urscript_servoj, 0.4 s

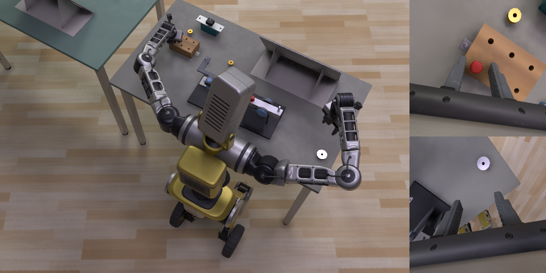R joints 144 69 -126 105 -69 100 62, 379 -360 275, 0 0 -100, -50 -87 0, 54. L joints 93 57 -116 51 -79 49 13, 581 553 68, 40 14 -91, 32 -95 0, 38. Torso joints 359. Base. Camera -574 -327 1826, 38 23 -90, 50 -86 -1
servoj([2.5144, 1.2094, -2.1952, 1.8362, -1.2081, 1.7536, 1.0857]) # right
rq_move(129) # right
servoj([1.6317, 0.9960, -2.0271, 0.8930, -1.3848, 0.8536, 0.2278]) # left
rq_move(166) # left
set_torso([0.359])
set_base([0.000, 0.000, 0.0000])

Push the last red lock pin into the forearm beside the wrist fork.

servoj([1.6342, 0.9980, -2.0282, 0.8959, -1.3865, 0.8538, 0.2294]) # left
rq_move(254) # left
set_base([0.000, 0.000, -0.0002])
